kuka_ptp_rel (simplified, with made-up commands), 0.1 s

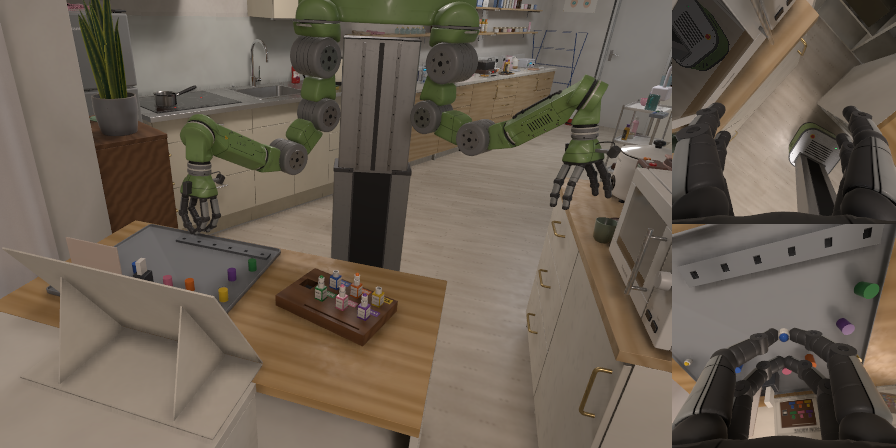R joints 41 -6 43 82 125 145 17, 412 -473 118, 13 -6 -99, 42 91 0, 9, tips 19 -12 146, 18 13 146, -18 6 146, -18 -6 146. L joints 45 -15 83 60 68 -157 140, 391 509 254, 15 15 -98, 46 -89 -6, 126, tips 18 74 147, 18 -74 147, -18 -74 147, -18 74 147. Torso joints 805. Base. Camera 1491 -75 672, -90 -3 -43, -5 100 4

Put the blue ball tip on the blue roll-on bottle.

R: PTP_REL {A1 -4.03, A2 -1.17, A3 -0.03, A4 1.65, A5 -1.42, A6 1.02, A7 3.61}
R: GRIP(0.0)
